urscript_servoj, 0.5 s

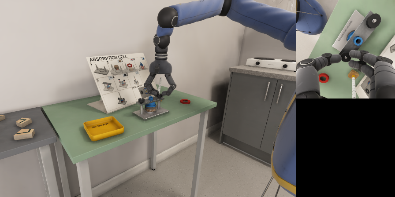R joints 115 24 -109 113 -74 18 156, 678 -30 87, 0 0 -100, 93 36 1, 19, tips 0 -23 158, 15 19 160, -15 19 160. Torso joints 545. Base. Camera 169 646 359, 62 -71 -33, -75 -66 1
servoj([2.0110, 0.4217, -1.8944, 1.9702, -1.2891, 0.3065, 2.7278])
rq_move(223)
set_thumb([0.000, -0.023, 0.158])
set_index([0.015, 0.019, 0.160])
set_middle([-0.015, 0.019, 0.160])
set_torso([0.545])
set_base([0.000, 0.000, 0.0000])

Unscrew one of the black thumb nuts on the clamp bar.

servoj([2.0386, 0.4126, -1.9367, 1.9752, -1.2491, 0.3154, 2.2112])
rq_move(250)
set_thumb([0.000, -0.001, 0.145])
set_index([0.015, 0.002, 0.150])
set_middle([-0.015, 0.001, 0.150])
set_base([0.000, 0.000, -0.0001])
